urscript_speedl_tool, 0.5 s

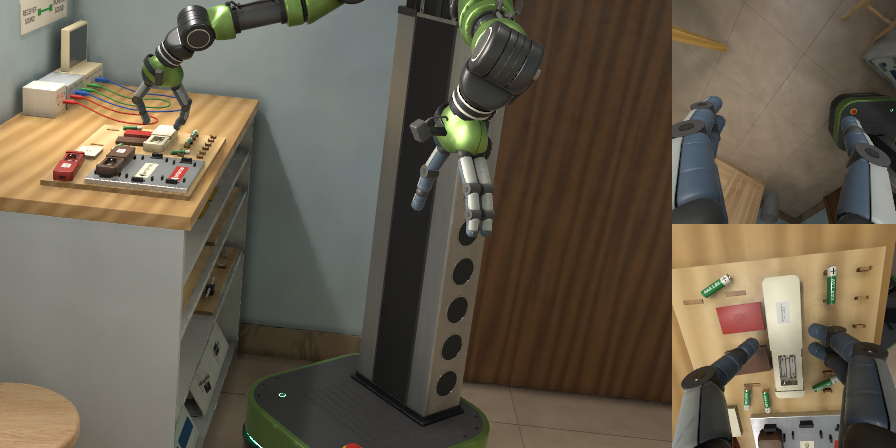R -337 550 2183, 0 98 21, 100 1 -4, 54, tips 0 -36 145, 12 34 147, -12 34 147. L 198 427 1319, -4 99 -12, -47 9 88, 126, tips 0 75 145, 12 -74 147, -12 -74 147. Base. Camera 1413, 3 33 94, 100 -10 0

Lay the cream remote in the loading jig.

speedl(in_tool([-0.013, 0.002, 0.050, -0.02, -0.01, 0.01]), a=5) # right
rq_move(146) # right
set_thumb([0.000, 0.000, 0.000]) # right
set_index([0.000, 0.000, 0.000]) # right
set_middle([0.000, 0.000, 0.000]) # right
speedl(in_tool([0.000, 0.000, 0.000, 0.00, 0.00, 0.00]), a=5) # left
rq_move(0) # left
set_thumb([0.000, 0.000, 0.000]) # left
set_index([0.000, 0.000, 0.000]) # left
set_middle([0.000, 0.000, 0.000]) # left
set_base([0.000, 0.000, 0.000])
